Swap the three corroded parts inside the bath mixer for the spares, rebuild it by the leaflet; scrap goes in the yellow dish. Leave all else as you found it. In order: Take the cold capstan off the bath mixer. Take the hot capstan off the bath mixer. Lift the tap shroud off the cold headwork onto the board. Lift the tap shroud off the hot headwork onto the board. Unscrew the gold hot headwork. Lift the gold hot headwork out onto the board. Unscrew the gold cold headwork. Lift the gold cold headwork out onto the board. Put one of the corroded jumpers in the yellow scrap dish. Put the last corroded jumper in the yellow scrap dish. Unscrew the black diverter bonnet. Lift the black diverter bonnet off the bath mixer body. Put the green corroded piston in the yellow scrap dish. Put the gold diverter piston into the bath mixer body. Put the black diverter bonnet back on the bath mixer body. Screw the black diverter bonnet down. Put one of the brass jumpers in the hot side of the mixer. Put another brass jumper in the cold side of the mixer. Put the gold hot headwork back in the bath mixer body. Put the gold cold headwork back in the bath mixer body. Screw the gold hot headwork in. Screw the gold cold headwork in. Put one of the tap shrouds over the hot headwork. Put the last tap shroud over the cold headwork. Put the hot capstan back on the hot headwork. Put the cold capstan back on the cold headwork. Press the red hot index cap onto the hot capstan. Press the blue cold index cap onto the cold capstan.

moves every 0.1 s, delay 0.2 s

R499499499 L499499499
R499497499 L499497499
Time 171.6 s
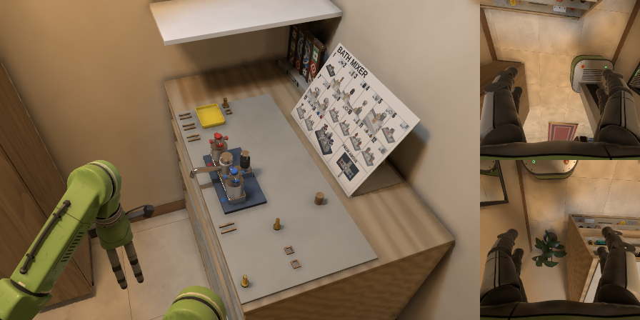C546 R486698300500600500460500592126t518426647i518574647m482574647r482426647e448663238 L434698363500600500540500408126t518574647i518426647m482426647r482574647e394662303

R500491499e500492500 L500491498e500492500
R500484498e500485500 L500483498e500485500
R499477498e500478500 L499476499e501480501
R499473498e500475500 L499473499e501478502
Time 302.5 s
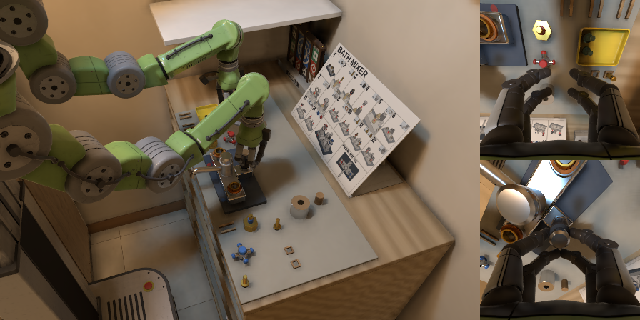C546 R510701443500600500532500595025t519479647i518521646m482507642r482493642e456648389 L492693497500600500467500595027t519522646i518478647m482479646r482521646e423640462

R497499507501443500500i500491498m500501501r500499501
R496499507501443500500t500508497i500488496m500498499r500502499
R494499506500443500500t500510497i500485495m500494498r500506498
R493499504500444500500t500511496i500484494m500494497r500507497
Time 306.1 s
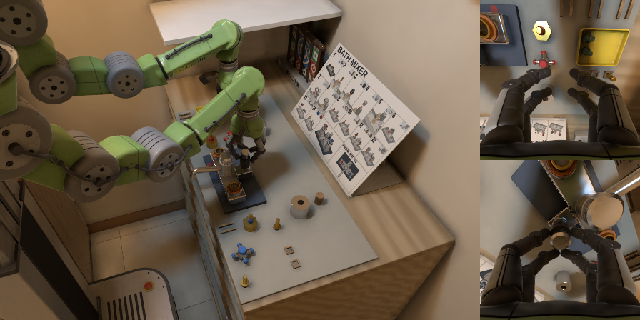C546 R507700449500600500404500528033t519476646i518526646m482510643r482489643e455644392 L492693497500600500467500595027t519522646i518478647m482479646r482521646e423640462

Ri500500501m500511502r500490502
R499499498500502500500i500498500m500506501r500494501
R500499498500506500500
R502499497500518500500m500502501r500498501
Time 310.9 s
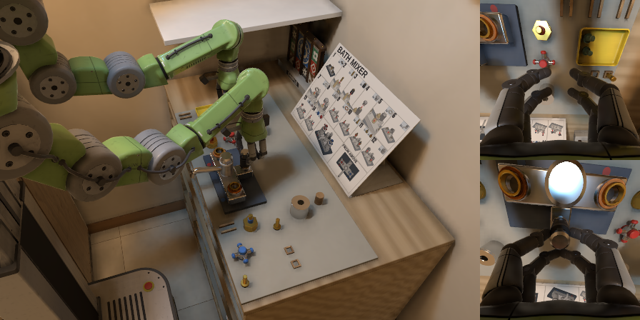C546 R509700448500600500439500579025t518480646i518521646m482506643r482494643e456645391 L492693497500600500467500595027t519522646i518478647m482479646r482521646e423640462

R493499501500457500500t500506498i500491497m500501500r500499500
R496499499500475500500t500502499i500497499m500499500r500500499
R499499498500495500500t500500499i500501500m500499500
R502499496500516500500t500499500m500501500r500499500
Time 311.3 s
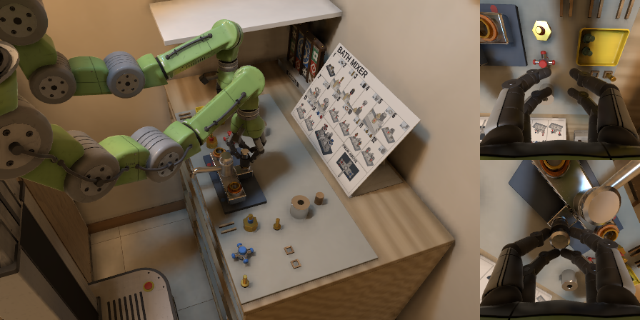C546 R507700449500600500405500530026t518479647i518522647m482507643r482492643e455644392 L492693497500600500467500595027t519522646i518478647m482479646r482521646e423640462

R504499495500533500500t500498500i500501500r500498500
R505499494500546500500t500497500i500502500m500503500r500498500
R505499493500554500500t500495500i500505500m500507501r500493501
R504499492501556500500t500495500i500507499m500515502r500485502
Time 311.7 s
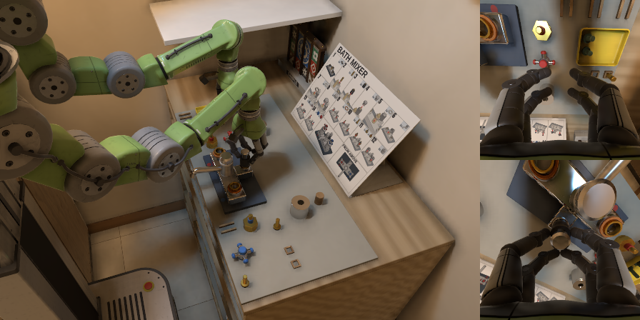C546 R508700448500600500426500567031t518477646i518524647m482508643r482491643e455644392 L492693497500600500467500595027t519522646i518478647m482479646r482521646e423640462

R502499491500557500500t500502500i500497499m500509503r500492503
R500499490500557500500t500505500i500495500
R499499490500557500500i500492500r500501502
R498500491500552500500t500505500i500496500
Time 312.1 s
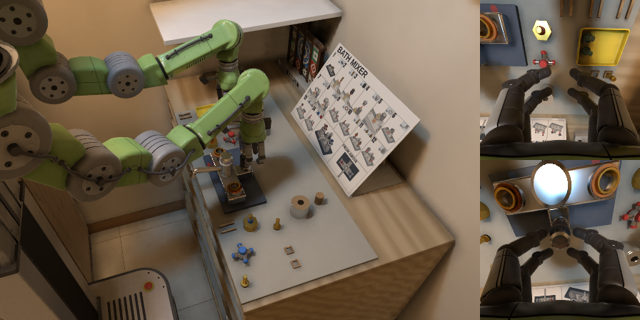C546 R510700445500600500500500600033t518476646i518525646m482520646r482480646e456646390 L492693497500600500467500595027t519522646i518478647m482479646r482521646e423640462

R497499493500543500500t500501500i500499500r500499500
R497499495500524500500t500511496i500486495m500485494r500515494
R499499498500504500500t500521491i500471487m500470486r500529486
R501499501500484500500t500525488i500465482m500467482r500532482
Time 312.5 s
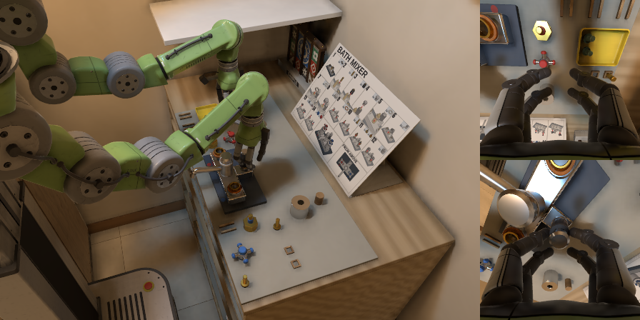C546 R509700442500600500556500583027t518479646i518522646m482516646r482484645e455649388 L492693497500600500467500595027t519522646i518478647m482479646r482521646e423640462

R501498504500467500500t500521491i500469486m500482491r500517491
R501498506500454500500t500519492i500473488m500486493r500514493
R500498507501447500500t500517494i500476491m500489496r500511496
R498498507501444500500t500515495i500478492m500491497r500509497
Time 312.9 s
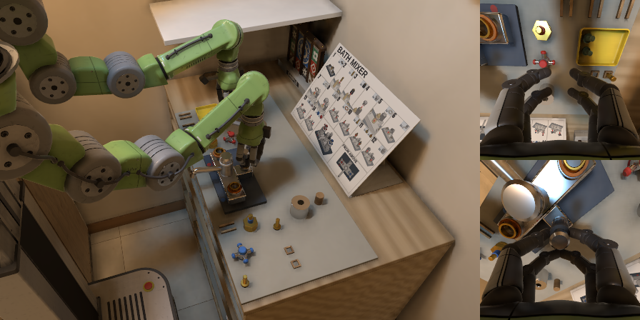C546 R510700445500600499508501600024t518480646i518520646m482505641r482494641e456647389 L492693497500600500467500595027t519522646i518478647m482479646r482521646e423640462

R496498507500442500500t500513495i500480493m500493497r500507497
R495498506500442500500t500510496i500484494m500496498r500504498
R493498505500444500500t500507498i500489497m500499500r500502500
R493498503500449500500t500503499i500495499m500499500r500501500
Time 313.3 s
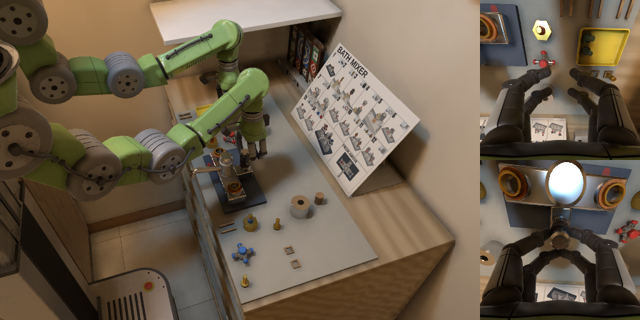C546 R509700448500600500439500579024t518480646i518521646m482506642r482494643e456644392 L492693497500600500467500595027t519522646i518478647m482479646r482521646e423640462

R493498501500456500500t500500499i500501500m500499500r500501500
R495499499500472500500t500499500m500500499r500499500
Rt500499500i500501500m500501500
Rt500498500i500502500m500502500r500498500
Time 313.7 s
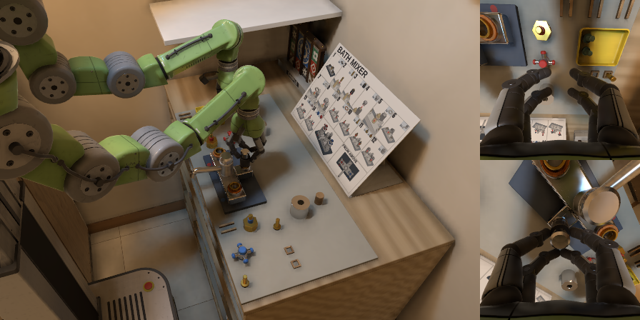C546 R506700449500600500404500529028t518478646i518523647m482507643r482493643e454644392 L492693497500600500467500595027t519522646i518478647m482479646r482521646e423640462

R500499499t500495500i500505500m500507501r500493500
Rt500493500i500507500m500516502r500485502
R499499499501501500500t500496500i500505500m500516503r500485503
R499499498501503500500t500499500i500501500m500513502r500488502
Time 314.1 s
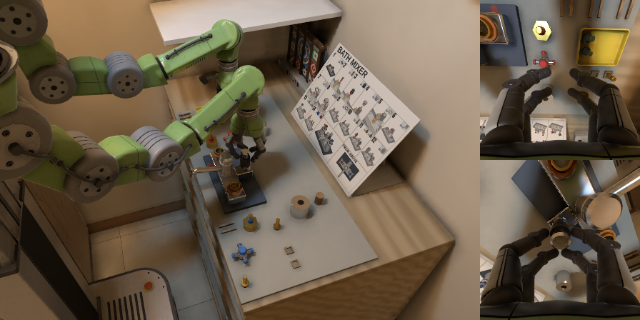C546 R507700449500600500404500528037t518473646i518527647m482514644r482486644e455644392 L492693497500600500467500595027t519522646i518478647m482479646r482521646e423640462

R501499497500511500500i500498500r500493501
R503499497500526500500i500498500m500504501r500496501
R505499496500540500500
R505499494500550500500
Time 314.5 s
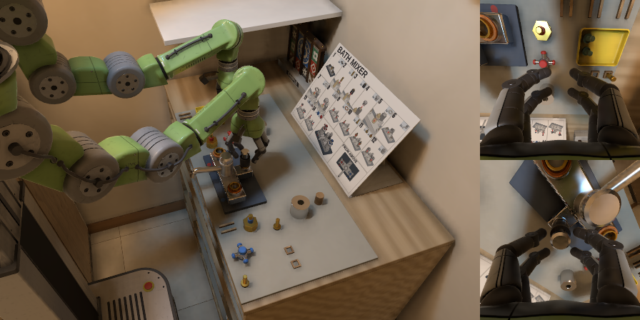C546 R507700449500600500411500545039t518472646i518528647m482526646r482474646e455644392 L492693497500600500467500595027t519522646i518478647m482479646r482521646e423640462

R504499492500555500500
R503499491500557500500
R502500490500557500500t500505500i500495500m500495500r500505500
R500499490500557500500t500510500i500489500m500489500r500511500
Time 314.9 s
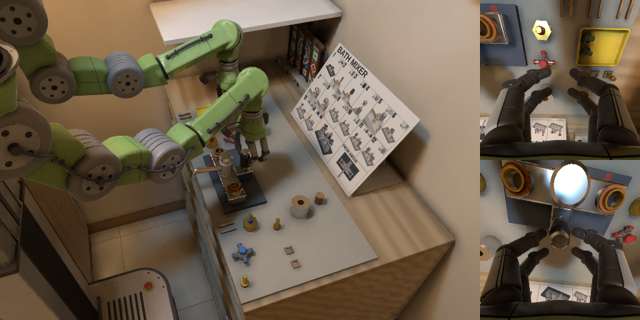C546 R509700446500600500469500595039t518472646i518527647m482527647r482473647e456645391 L492693497500600500467500595027t519522646i518478647m482479646r482521646e423640462

R498499490500555500500t500502500i500496499m500496499r500504499
R497499492500548500500t500507498i500489497m500489497r500511497
R497499494500534500500t500513495i500481493m500483493r500517493
Rt500517494i500477491m500478491r500522491
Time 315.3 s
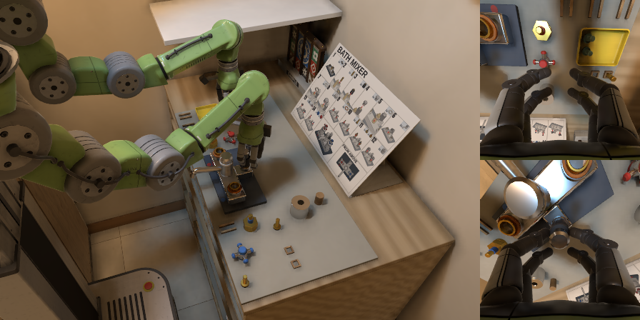C546 R509700443500600500546500589027t518477646i518521646m482519646r482481646e455648389 L492693497500600500467500595027t519522646i518478647m482479646r482521646e423640462

R500499500500494500500t500516494m500485493r500515493
R501498502500475500500t500518493i500475490m500490496r500510496
R501497504500462500500r500510496
R501497506500453500500t500518493
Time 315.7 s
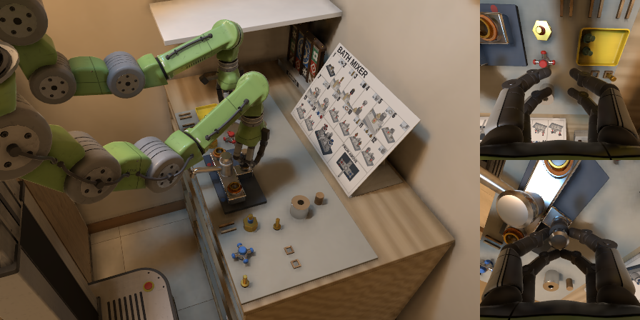C546 R509700443500600500543500590024t518479646i518520646m482506641r482494641e455648389 L492693497500600500467500595027t519522646i518478647m482479646r482521646e423640462

R499497507501447500500m500490496
R498497507501445500500
R496497506500445500500
R495496505500446500500
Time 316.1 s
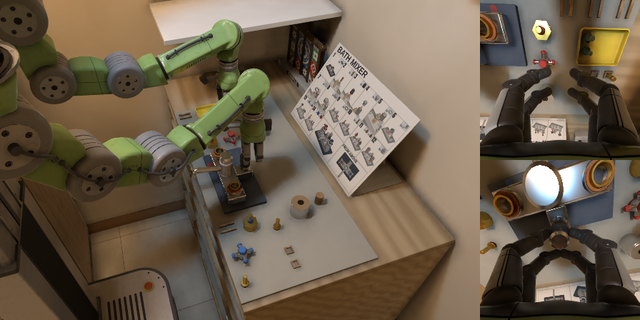C546 R510700446500600500470500595024t518480646i518520646m482506642r482494642e456645391 L492693497500600500467500595027t519522646i518478647m482479646r482521646e423640462

R494497504500448500500
R493499503500454500500
R494499502500466500500
R497499500500483500500
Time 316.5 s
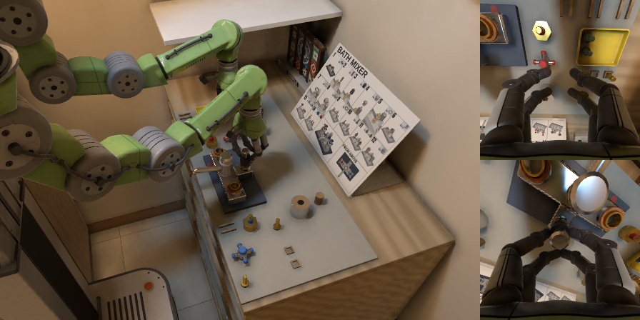C546 R508699449500600500413500550024t518480646i518520646m482506642r482494642e455644392 L492693497500600500467500595027t519522646i518478647m482479646r482521646e423640462

R499499498
hold
hold
R499495498
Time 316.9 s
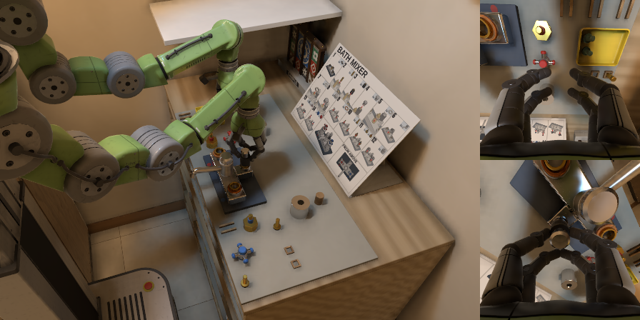C546 R507699449500600500407500536024t518480646i518520646m482506642r482494642e455644392 L492693497500600500467500595027t519522646i518478647m482479646r482521646e423640462

R499490498 L499499497
R500482498 L501499492
R502477496 L504499485
R507478490500504500500 L508500472
R513483482500508500500 L511501460
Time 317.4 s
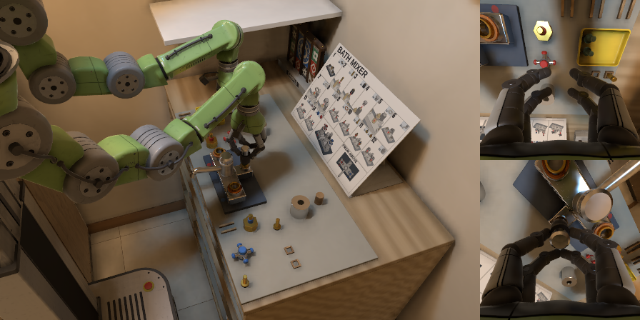C546 R507694449500600500407500536024t518480646i518520646m482506642r482494642e455642392 L493693495500600500468500595027t519522646i518478647m482479646r482521646e424640461

R520492471500511501500 L514502450
R527502463500515501500 L517501445
R532509458500517500500 L518501443
R533511457500518499500 L518501445
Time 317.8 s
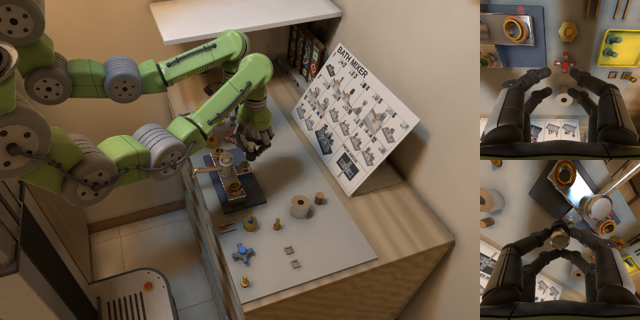C546 R514689440500600500412500548024t518480646i518520646m482506642r482494642e459642387 L498694478500600500467500595027t519522646i518478647m482479646r482521646e425640453

R533511457500518500500 L516503448
R533511456499518500500 L514504453
R533512456499519499500 L511505464
R532512456500519499500 L507506476
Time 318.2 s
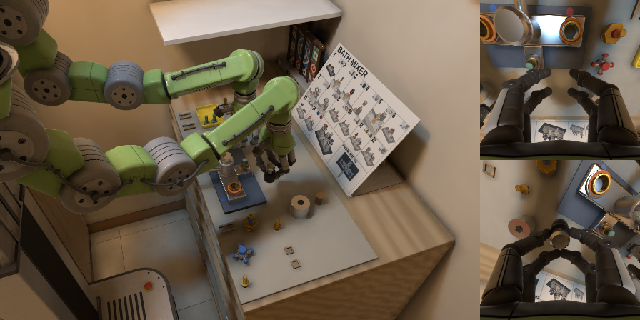C546 R529694422499600500428499569024t518480646i518520646m482506642r482494642e466643380 L506695455500600501467499595027t519522646i518478647m482479646r482521646e430638445

R531512456500518499500 L504505488
R531512457500518499500 L501503496
R528514462500516499500 L499501500
R523517467500514499500
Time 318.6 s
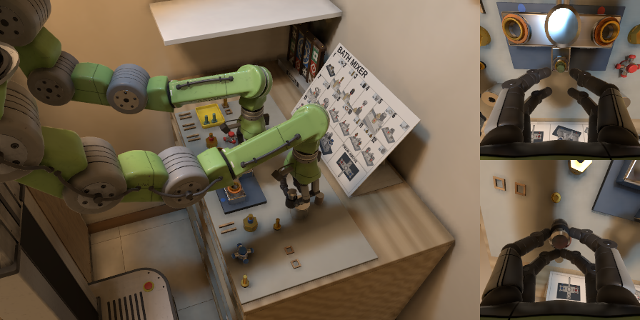C546 R543699403500600500450500586024t518480646i518520646m482506642r482494642e473641372 L510698446500600500467500595027t519522646i518478647m482479646r482521646e432638443

R515521477500510499500
R509523486500506499500
R503521494
R499516499
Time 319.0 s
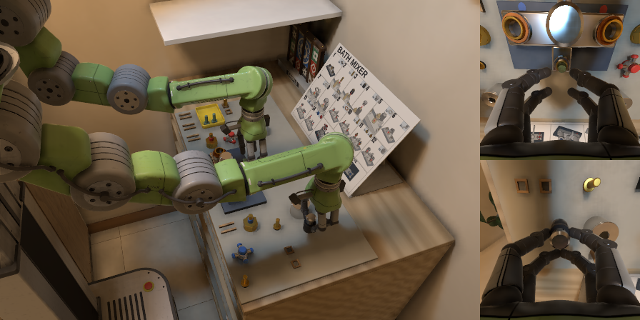C546 R553708391500600500466499594024t518480646i518520646m482505642r482494642e479638368 L510698446500600500467500595027t519522646i518478647m482479646r482521646e432638443

R498510501
R498504501
R497501501500500500500
hold
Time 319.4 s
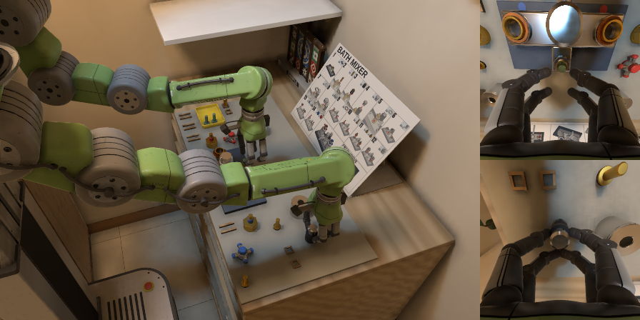C546 R554715390500600500467500595024t518480646i518520646m482505642r482494642e480637368 L510698446500600500467500595027t519522646i518478647m482479646r482521646e432638443

hold
hold
hold
hold
L498499502
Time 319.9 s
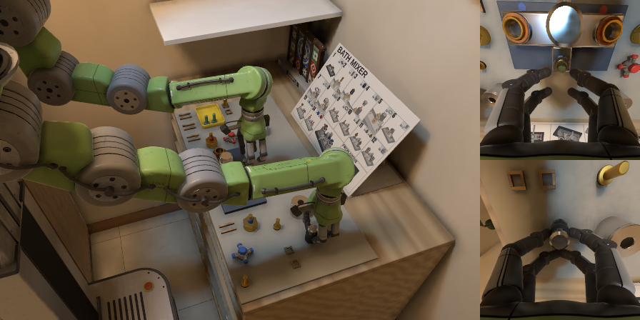C546 R554715390500600500467500595024t518480646i518520646m482505642r482494642e480637368 L510698446500600500467500595027t519522646i518478647m482479646r482521646e432638443

hold
hold
hold
L498504502
L498509503t500498500i500503500m500503500r500498500
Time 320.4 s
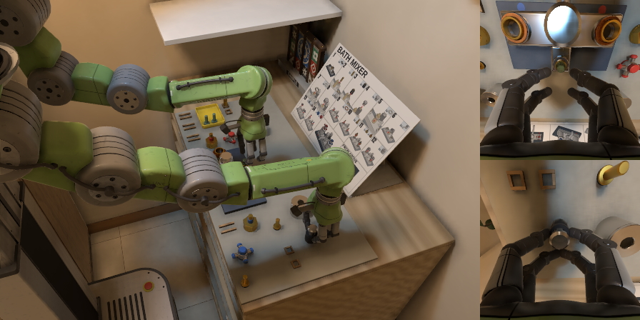C546 R554715390500600500467500595024t518480646i518520646m482505642r482494642e480637368 L509698446500600500467500595027t519522646i518478647m482479646r482521646e432638443

L498511502t500495500i500506500m500505500r500496500
L499509501r500496500
L499505500t500495500i500506500m500505500r500495500
Lt500495500i500506500m500505500r500495500
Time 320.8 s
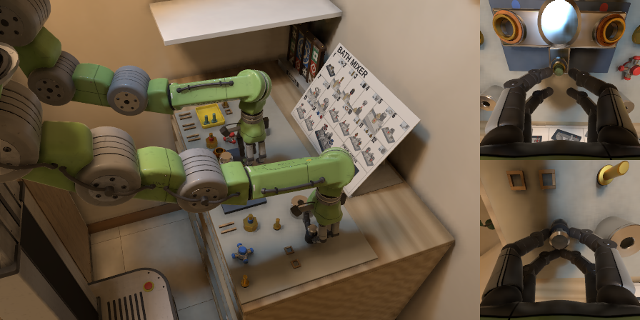C546 R554715390500600500467500595024t518480646i518520646m482505642r482494642e480637368 L509702447500600500467500595019t519518646i518483647m482483647r482518646e432640444

Li500506500m500505500r500495500
Lt500495500i500501499m500505500r500495500
Lt499500500i500500499m500505500r500495500
Lt500501500m500505500r500495500
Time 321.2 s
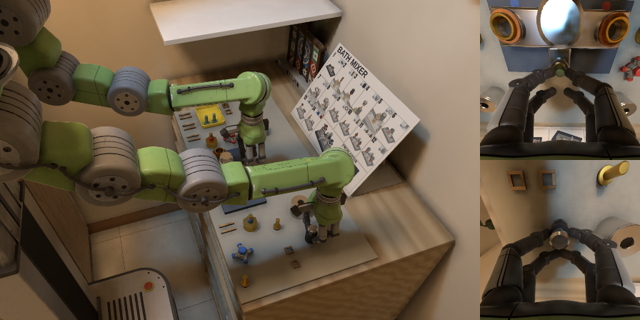C546 R554715390500600500467500595024t518480646i518520646m482505642r482494642e480637368 L509703447500600500467500595011t519513647i518486648m482488647r482513646e432640444

Lm500505500r500495500
Lm500505500r500495500
Lt500498499i500502499m500501499r500499499
Lt500493498i500510497m500508496r500492496
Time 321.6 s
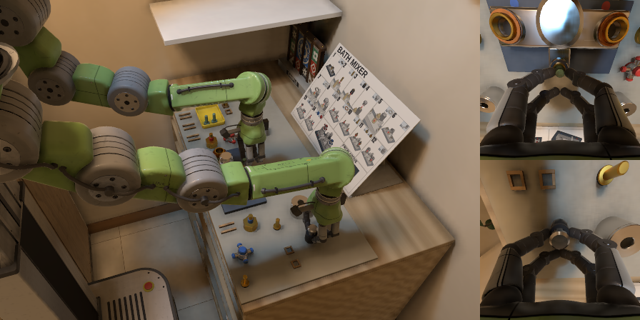C546 R554715390500600500467500595024t518480646i518520646m482505642r482494642e480637368 L509703447500600500467500595013t519514647i518485647m482493647r482508647e432640444

Lt500488495i500517493m500515492r500485492
Lt500486494i500520491m500519490r500482490
hold
L498495500i500520491r500482491
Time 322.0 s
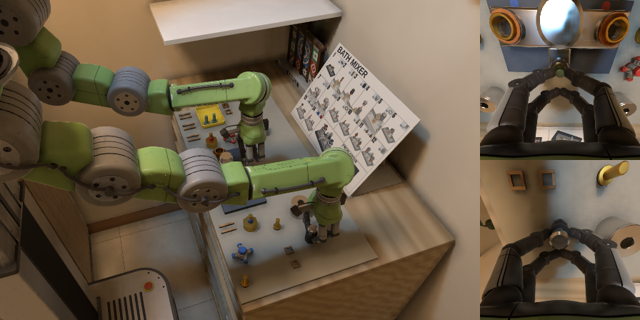C546 R554715390500600500467500595024t518480646i518520646m482505642r482494642e480637368 L509703447500600500467500595008t519512646i518487646m482495646r482506645e432640444

L498489500
L499481500
L498474501500499500500
L496470506500496500500
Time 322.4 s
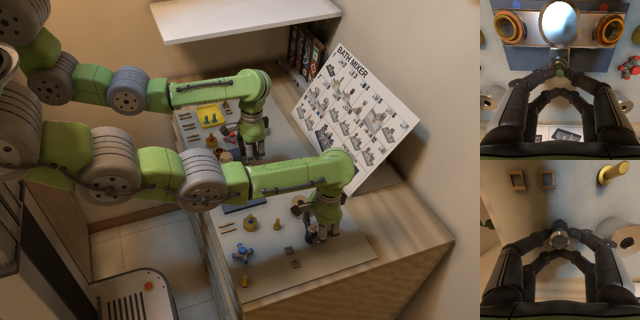C546 R554715390500600500467500595024t518480646i518520646m482505642r482494642e480637368 L509699447500600500467500595008t519512646i518487646m482495646r482506645e431638444

L492470512500492499500
L487477524501486498500e490497508
L481486534501480498500e484503511
L475496544502474497500
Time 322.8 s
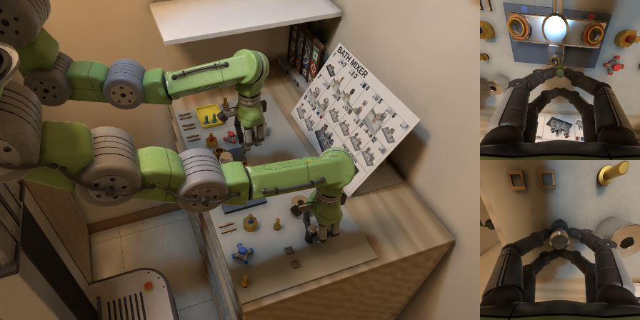C546 R554715390500600500467500595024t518480646i518520646m482505642r482494642e480637368 L506687452502600501456500590008t519512646i518487646m482495646r482506645e428635445

L472503549503469497500
L470508551504468497500
L470508551504468497500
L469507550505468498500
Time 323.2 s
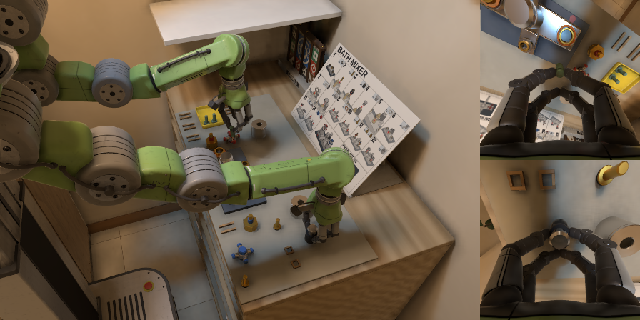C546 R553715390500600500467500595024t518480646i518520646m482505642r482494642e481637368 L495687472506600506423500564008t519512646i518487646m482495646r482506645e418639450

L469507549505468498500
L469508548505468499500
L470508548506467500500
L471509546506468500500
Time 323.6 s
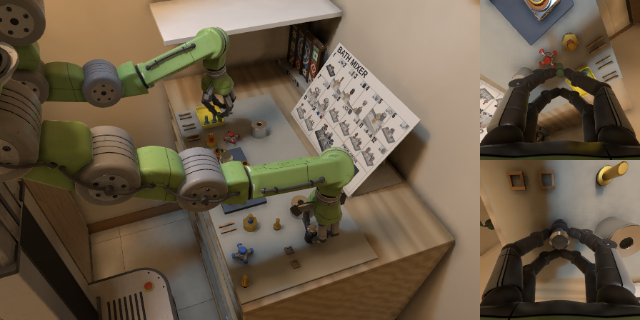C546 R553715390500600500467500595024t518480646i518520646m482505642r482494642e481637368 L482691494504599514402501521008t519512646i518487646m482495646r482506645e410641454

L472511544506470500500
L476516536505475501500
L482520527504481501500
L490520516502489500500
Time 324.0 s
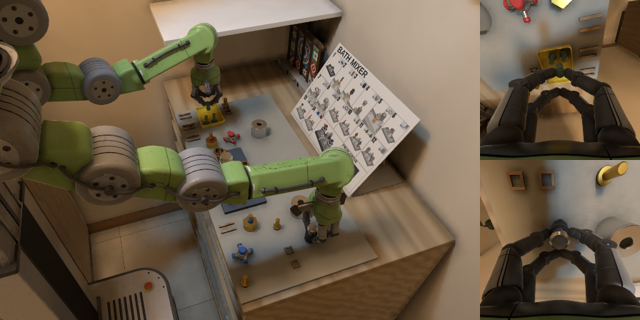C546 R553715390500600500467500595024t518480646i518520646m482505642r482494642e481637368 L471696512495598521402500478008t519512646i518487646m482495646r482506645e408642458

L495518507501495500500e502509503
L498512502501498500500
L498506500
L499501499
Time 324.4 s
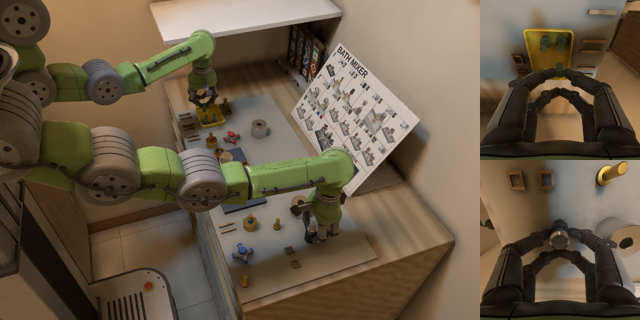C546 R553715390500600500467500595024t518480646i518520646m482505642r482494642e480638368 L468704517492597522406500467008t519512646i518487646m482495646r482506645e409645459

hold
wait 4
L500499499
hold
hold
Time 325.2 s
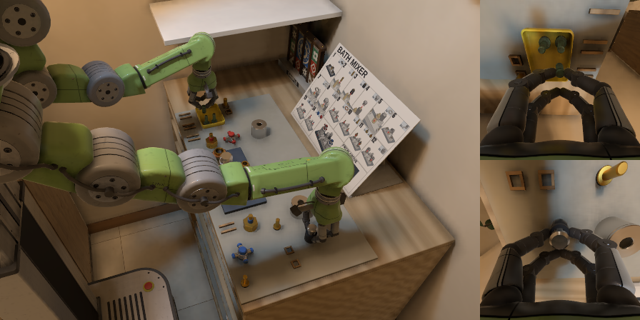C546 R553715390500600500467500595024t518480646i518520646m482505642r482494642e480638368 L468704517492597523406500467008t519512646i518487646m482495646r482506645e409645459

hold
L500503499
L501506498
L501511498
L500513499
L500512500
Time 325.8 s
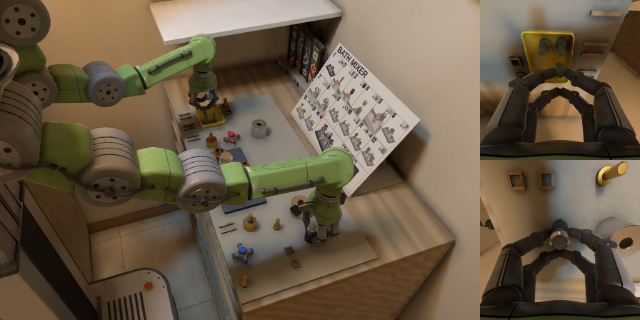C546 R553715390500600500467500595024t518480646i518520646m482505642r482494642e480638368 L468706517492597522406500467008t519512646i518487646m482495646r482506645e409646459

L499507500
hold
hold
hold
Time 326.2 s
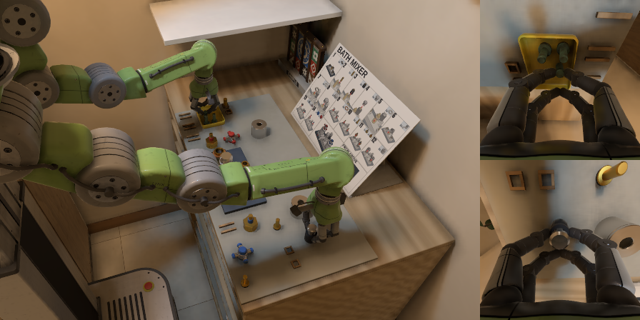C546 R553715390500600500467500595024t518480646i518520646m482505642r482494642e480638368 L469711517492597522406500467008t519512646i518487646m482495646r482506645e409647459

hold
Lt500494498i500510496m500509496r500491496
L499499499t500499500i500501500m500501500r500499500
Lt500501500i500499500m500499500r500501500
L500498499t500501500i500498500m500499500r500501500
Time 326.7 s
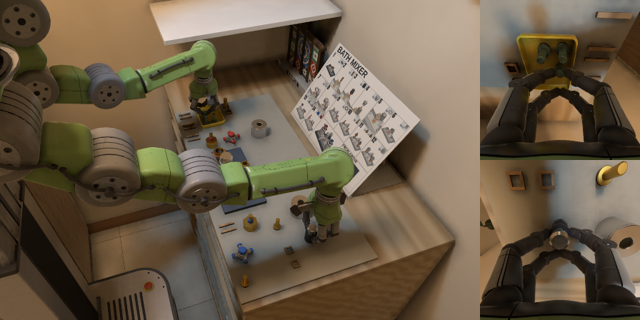C546 R553715390500600500467500595024t518480646i518520646m482505642r482494642e480638368 L469711517492597523406500467009t519512646i518487646m482495646r482506646e409647459

L500495499t500502499i500498499m500498499r500502499
L500490500500502501500t500503499i500498499m500498499r500502499
L502483501499508502500t500508500i500492500m500487500r500512500
L506477502498516504500i500494501m500487501r500512501
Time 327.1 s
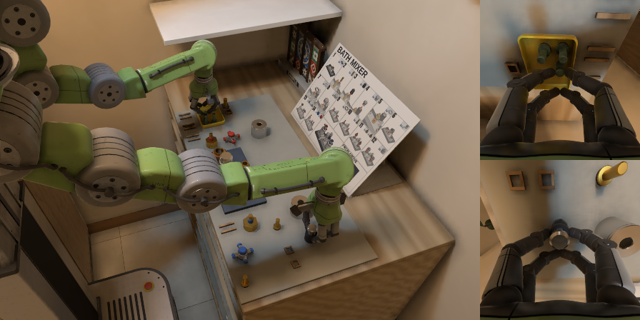C546 R553715390500600500467500595024t518480646i518520646m482505642r482494642e480638368 L469709517492597523405500468014t519515646i518484646m482492646r482509645e409646459

L512478503498526507500t500504501m500489501r500510501
L516483503497536510500i500499500
L519492503496544512500
L520499504496548513500
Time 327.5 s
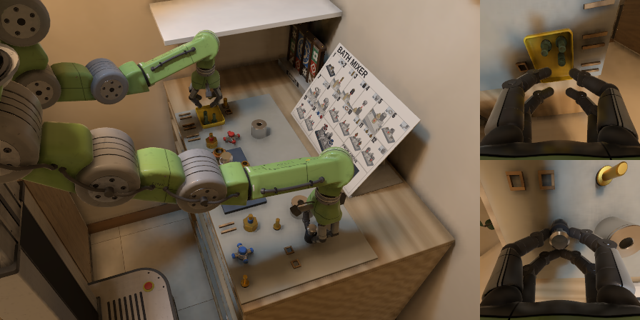C546 R553715390500600500467500595024t518480646i518520646m482505642r482494642e480638368 L473701518491597523400492497027t519521647i518479647m482480647r482520646e414643462

L519503504495550514500r500501500
L518504503495551514500
L516505504495552514500
L514506505494553515500
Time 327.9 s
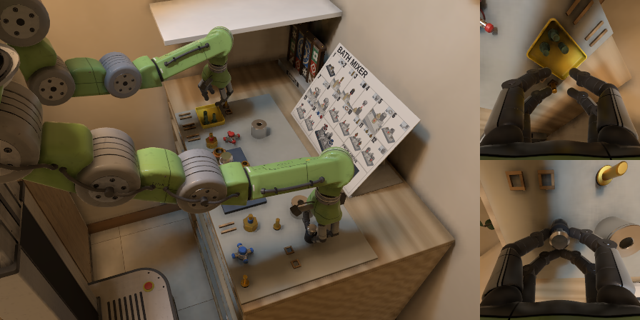C546 R553715390500600500467500595024t518480646i518520646m482505642r482494642e480638368 L481701520488597523426476563026t519521647i518479646m482479647r482521646e423641466

L512505506494552515500
L510505507493551514500
L508505509493551514500
L506505511493550514500
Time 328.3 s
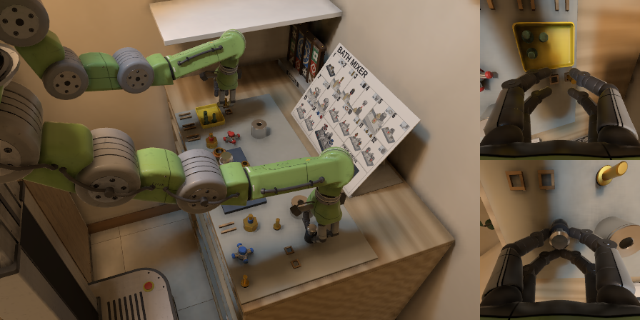C546 R553715390500600500467500595024t518480646i518520646m482505642r482494642e480638368 L487704522485596525496475597026t519521647i518479646m482479647r482521646e430640469

L504506512494546514500
L502506511495541513500
L501507509496531510500
L500506506498521507500
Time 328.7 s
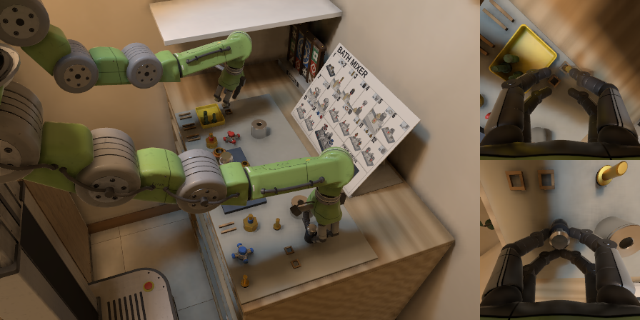C546 R553715390500600500467500595024t518480646i518520646m482505642r482494642e480638368 L490707527482595526564491576026t519521647i518479646m482479647r482521646e435638472

L499504503499511503500
L499503500500505501500
hold
L499500499
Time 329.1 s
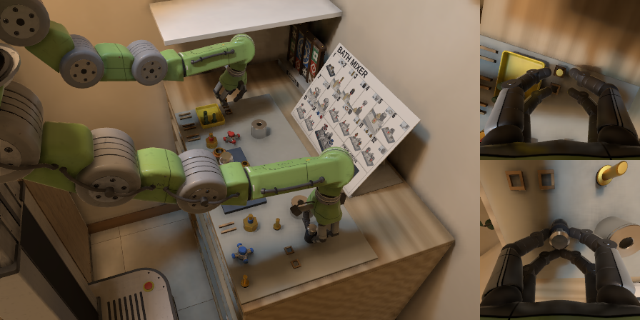C546 R553715390500600500467500595024t518480646i518520646m482505642r482494642e480638368 L490709530481594528583500556026t519521647i518479646m482479647r482521646e436638473

hold
hold
hold
L499504499
L499509498t500496500i500502500m500503500r500498500
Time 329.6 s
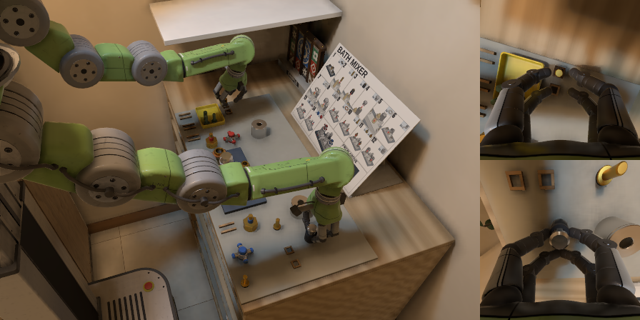C546 R553715390500600500467500595024t518480646i518520646m482505642r482494642e480638368 L490710530481594528583500556026t519521647i518479646m482479647r482521646e436638473

L498510498t500494500i500505500m500505500r500496500
L498508499t500494500m500505500r500496500
L499504499t500494500i500505500m500505500r500496500
Lt500494500i500505500m500505500r500496500
